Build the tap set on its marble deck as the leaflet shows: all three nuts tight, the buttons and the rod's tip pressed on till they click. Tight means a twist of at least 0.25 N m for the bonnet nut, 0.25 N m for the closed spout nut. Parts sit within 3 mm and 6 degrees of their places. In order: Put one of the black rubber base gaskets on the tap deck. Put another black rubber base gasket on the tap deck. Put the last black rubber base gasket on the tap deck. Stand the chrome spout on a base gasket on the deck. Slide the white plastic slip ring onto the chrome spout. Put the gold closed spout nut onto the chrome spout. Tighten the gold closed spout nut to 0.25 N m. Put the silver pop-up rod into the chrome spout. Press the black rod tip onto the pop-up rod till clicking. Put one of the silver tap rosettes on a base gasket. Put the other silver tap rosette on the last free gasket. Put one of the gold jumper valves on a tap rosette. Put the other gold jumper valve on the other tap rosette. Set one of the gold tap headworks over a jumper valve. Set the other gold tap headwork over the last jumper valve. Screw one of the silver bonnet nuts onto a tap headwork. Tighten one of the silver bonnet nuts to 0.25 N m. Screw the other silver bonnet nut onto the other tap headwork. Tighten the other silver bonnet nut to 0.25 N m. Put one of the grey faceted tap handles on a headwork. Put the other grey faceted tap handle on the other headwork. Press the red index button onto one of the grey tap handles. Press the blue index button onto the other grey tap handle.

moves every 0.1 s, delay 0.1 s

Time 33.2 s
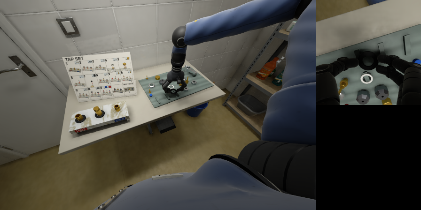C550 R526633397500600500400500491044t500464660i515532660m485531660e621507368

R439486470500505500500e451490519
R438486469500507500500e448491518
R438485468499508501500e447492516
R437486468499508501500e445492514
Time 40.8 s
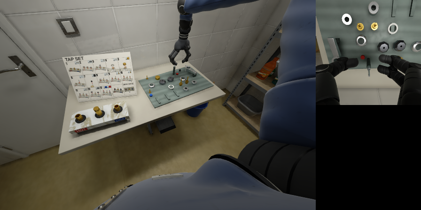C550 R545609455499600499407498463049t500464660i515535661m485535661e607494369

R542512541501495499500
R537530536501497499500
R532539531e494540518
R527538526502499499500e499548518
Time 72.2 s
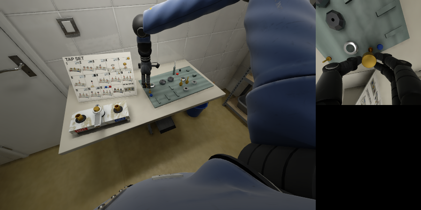C550 R481623405500600499499499400031t500472676i515525678m485526678e577497380

R461486449499454500500
R458485450499453500500
R457485451499453500500
R455485454499455500500e454480490
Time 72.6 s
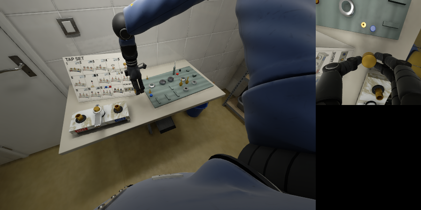C550 R465618384502600499561498421031t500472676i515525678m485526678e562487377

R453486455500458500500e451480488
R451485456500461501500e450482486
R450485459499465501500e451486485
R449486462499471500500e451489484
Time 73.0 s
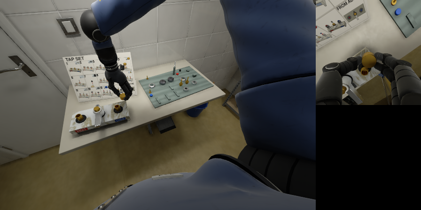C550 R446613366503600500596498471031t500472676i515525678m485526678e541478372

R448487463499476500500e451492484
R452490468500484501500e456495485
R458492473500489501500
R468494481
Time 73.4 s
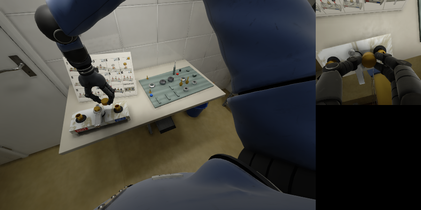C550 R426608352503600500600497506031t500472676i515525678m485526678e520473364

R478496487500498501500
R488498493
hold
hold
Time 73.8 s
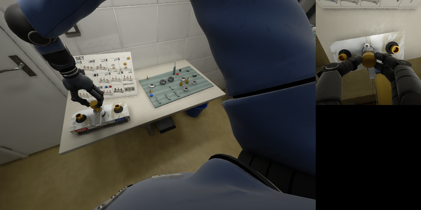C550 R416606346502600501599498512031t500472676i515525678m485526678e511473361

hold
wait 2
R500499499
hold
hold
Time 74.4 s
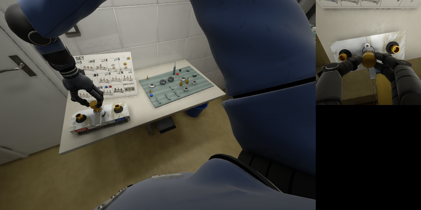C550 R416607346502600500599498511031t500472676i515525678m485526678e512473361

R500499498
hold
hold
R499501499500500499500
R499504499
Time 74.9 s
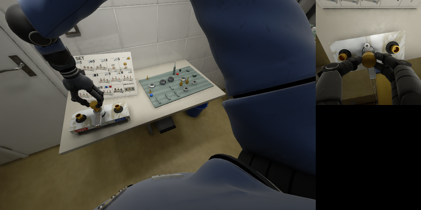C550 R416607346502600500599498511031t500472676i515525678m485526678e512473361

R499505499501500498500
R500505499
R499504498501500499500
R499504498501500499500
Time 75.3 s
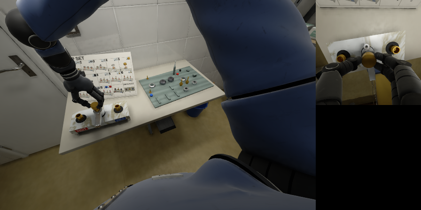C550 R416609346504600501599496511031t500472676i515525678m485526678e510474361

R499505498
R499505498
R500504499
R500504499
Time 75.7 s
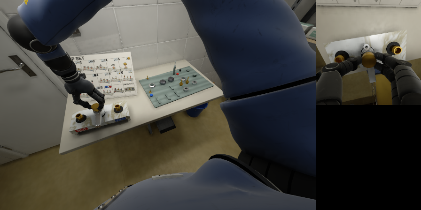C550 R416611346505600502599495511031t500472676i515525678m485526678e508475361

R500504499
R500503499
R500499499
hold
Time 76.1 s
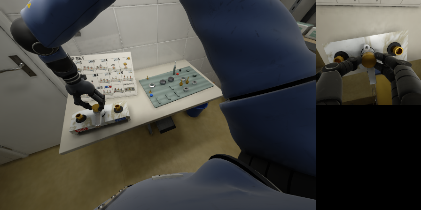C550 R416613346505600502599495511030t500472676i515525678m485526678e507476361

hold
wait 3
R500499499500522500500
R500499500500543500500
R501499500500552500500e509522518
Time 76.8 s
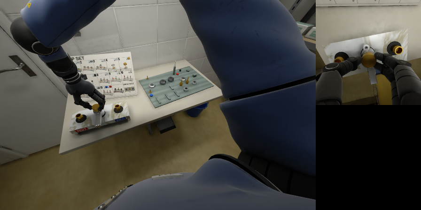C549 R416613346505600502600495500031t500472676i515525678m485526678e508478363

R501499500500553500500
R501499500500552500500e510521516
R501499500500552500500
R501499499500552500500
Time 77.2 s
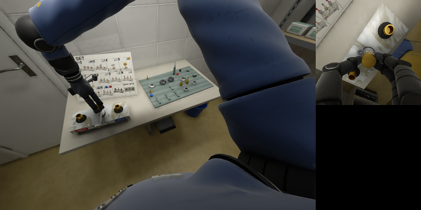C550 R416613346504600498573496432031t500472676i515525678m485526678e512487369

R501499499500551500500e509519512
R502498499501551500500
R502498498501550500500
R501498498500549500500e505517509
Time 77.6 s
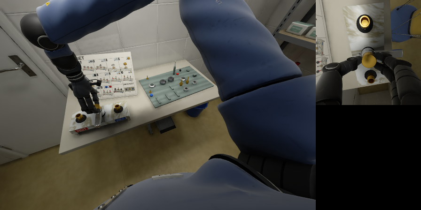C550 R416613346501600497508497400031t500472676i515525678m485526678e516494374

R501498498500550499500
R501498498501549499500t500519494m500484495
R501498498501549499500e502514506
R501498498500549499500
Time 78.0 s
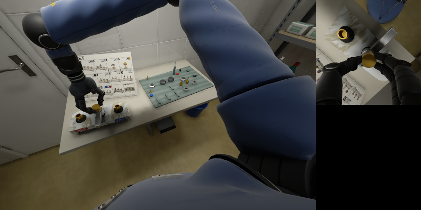C550 R417613346499600498440498420031t500472676i515525678m485526678e517501378

R501498498500550499500e500513505
R501498498500549499500
R500499497501547499500e497505501
R500499497500546498500e496490495
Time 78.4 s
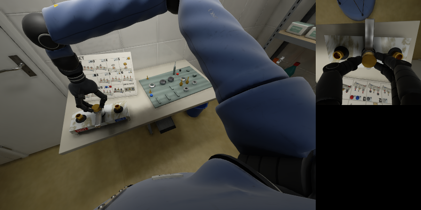C550 R417613346498600499402498478031t500473676i515525678m485526678e518506380

R500498497500546498500
R500498498500548499500e497503500
R500499498500542499500
R500499498500524499500
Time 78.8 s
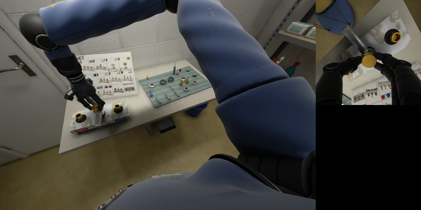C550 R417613346499600500410499544031t500472676i515526678m485526678e517505379

hold
hold
R500498498500500500500t500516494i500486495m500486495e500495498
R500499498499498500500t500507498i500494498m500494498e500486495
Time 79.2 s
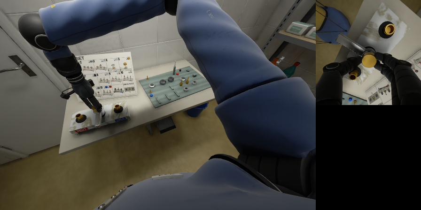C550 R417613346500600500422499562031t500473676i515526678m485526678e516506380

R500499498500483499500t500499500i500501500m500501500e498477491
R501499499500467499500t500498500i500502500m500502500
R500499499500456500500t500497500i500503500m500503500e499485493
R500499499500452500500t500496500i500503500m500503500
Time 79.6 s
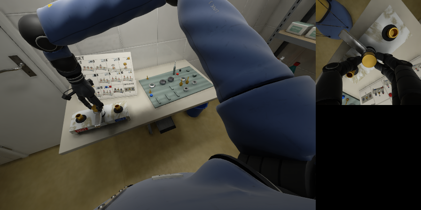C550 R417613346500600500410500544034t500471676i515528679m485528678e516499377

R500499499500450500500t500495500i500505500m500504500
R500499499500449500500t500497500e499486493
R499499500500449500500i500502499
R499498500501449500500
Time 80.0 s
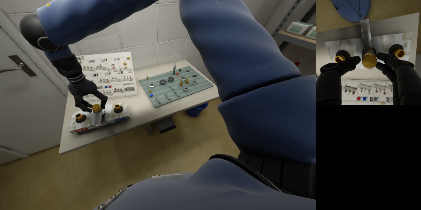C550 R417613346500600500403500474043t500466677i515533679m485532678e515493374

R499499500501448501500e498485492
R499499499500450501500
R499499499500453500500e498495497
R498499499500453500500
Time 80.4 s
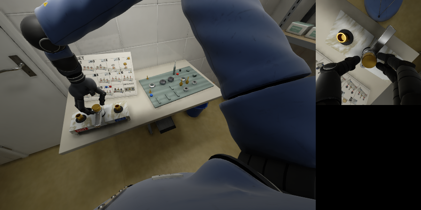C550 R417613346500600500446500416044t500466677i515533678m485533678e515486370

R498499500500452500500
R499499499501450500500e496485490
R499499498501448501500
R499499498500448501500e496483488
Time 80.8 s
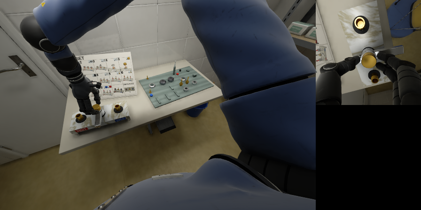C550 R416613346500600500512500401044t500466677i515533678m485533678e513482367

R498499499500448500500
R498499499500449500500
R499499498500448500500e495485487
R499499498500448501500
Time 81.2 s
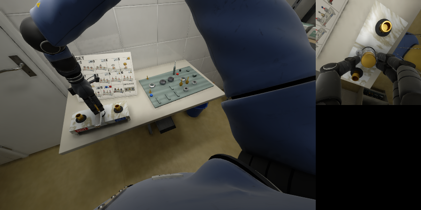C550 R416613346501600500577499436044t500466677i515533678m485533678e511475362

R499499498500448501500
R499499498500449501500e493484485
R500499499501449501500
R500499498501448501500
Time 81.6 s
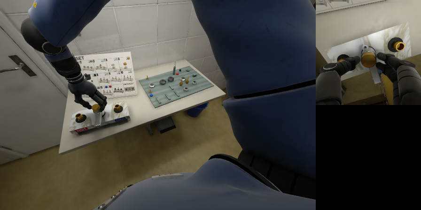C550 R416613346500600500600500505044t500466677i515533678m485533678e508468356

R500499497500448500500
R500499498500448500500e491486483
R500499499500448500500
R501499498500447500500
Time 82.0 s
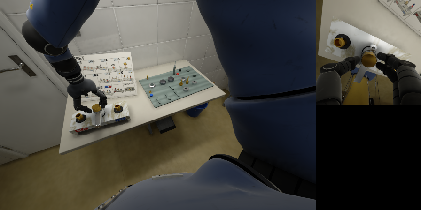C550 R416613346500600500570500572044t500466677i515533678m485533678e505461348

R500499498500448501500t500502500i500499500m500499500e491486481
R500499499500446501500t500505500i500496500m500495500
R500499499500446500500
R500499499500460500500t500505500i500496500m500495500
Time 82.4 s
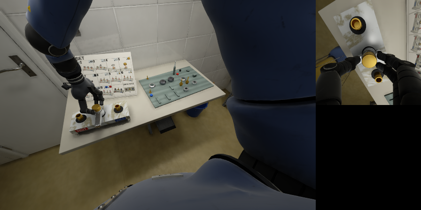C550 R416613346500600500500500600041t500468677i515532678m485532678e501454339

R500499499500481500500t500505500i500496500m500499500
Rt500505500i500501500m500501500
Rt500504499i500497500m500495499
Rt500512496i500491498m500489497
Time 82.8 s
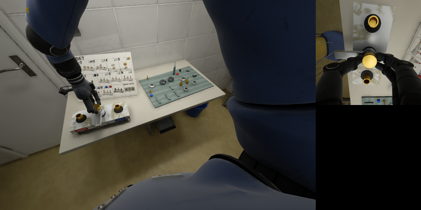C550 R417613346500600500464500593035t500472677i515530678m485530678e499452336

R500499499500514500500t500518493i500484496m500483495
R499499499500535500500t500519492i500484495m500483495e506510515
R499499499500549500500t500520492i500483495m500482495
R499498499500553500500i500484495
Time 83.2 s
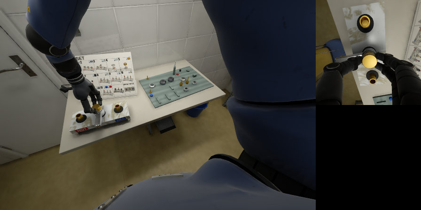C550 R416613346500600500495500600032t500474676i515528678m485528678e501454338

R499498500500554500500e509517522
R499498500500554499500
R500498500500554499500
R500498500500553500500e508517520
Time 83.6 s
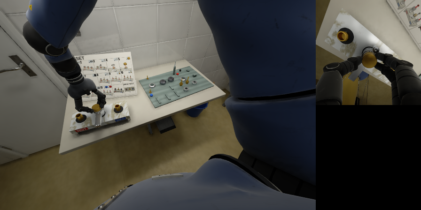C550 R416613346500600500567500574031t500473676i515527678m485527678e505460347

R500498500500551500500
R501498499500551500500
R501498499500552499500e507518517
R501498499500552499500
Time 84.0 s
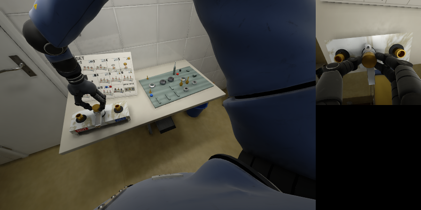C550 R416614346500600500600500508031t500473676i515527678m485527678e509467355

R501498499500551499500e506517515
R501498499500551500500
R501498499500551500500e505517514
R501498499500551499500
